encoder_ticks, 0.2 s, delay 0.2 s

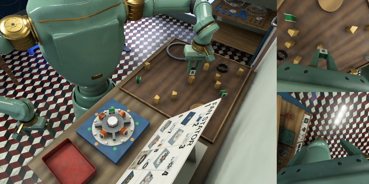R joints 75 82 -122 132 -158 63 -98, 247 -349 663, 0 0 -100, -50 -87 0, 110. L joints 92 77 -72 119 132 -120 54, 430 374 921, -1 1 -100, -47 -88 0, 23. Torso joints 228. Base. Camera 863 -155 1491, -57 33 -75, 48 88 1
2904,2984,661,3555,252,2764,931,110,3091,2926,1224,3399,3550,678,2668,23,228,0,0,2048

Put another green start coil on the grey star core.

2910,2994,663,3566,252,2770,924,110,3179,2760,1144,3438,3567,682,2888,13,223,0,0,2048
